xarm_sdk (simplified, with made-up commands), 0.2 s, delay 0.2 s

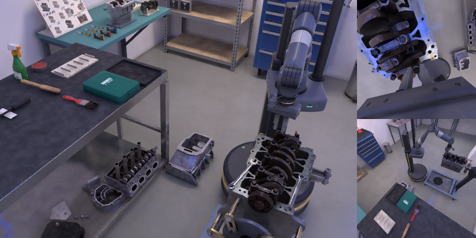R 577 -122 1022, 0 1 -100, -44 -90 -1, 21. Base. Camera 1714 -376 1864, -80 -10 -60, -14 99 2
arm.set_servo_cartesian([576.5, -122.0, 1022.2, -179.6, 0.1, -25.8])
arm.set_gripper_position(161)
base.move(0.0, 0.0, 0.0)

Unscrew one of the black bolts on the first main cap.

arm.set_servo_cartesian([576.1, -121.2, 1021.9, -180.1, 0.3, -60.0])
